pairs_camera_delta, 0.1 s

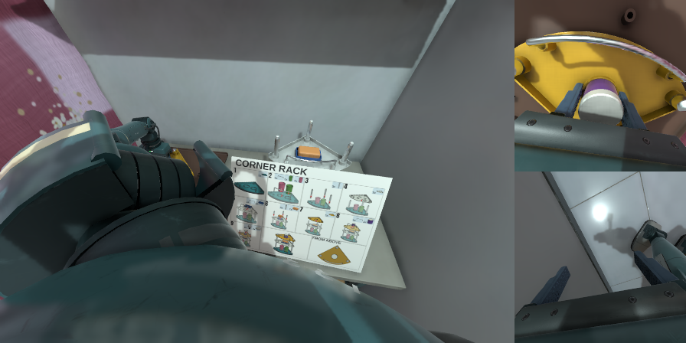R 236 927 419, 3 71 71, -94 -22 26, 110. L -426 -26 801, 0 70 72, -99 -11 11, 58. Base. Head 52 46. Camera 1390, 0 -70 -72

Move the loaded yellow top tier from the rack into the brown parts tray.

R: position x=+0 y=+0 z=+0 | L: rotation rx=+0.0 ry=-0.3 rz=-0.4 grip=+25 | base forward=+0 left=+0 turn_left=+0.0
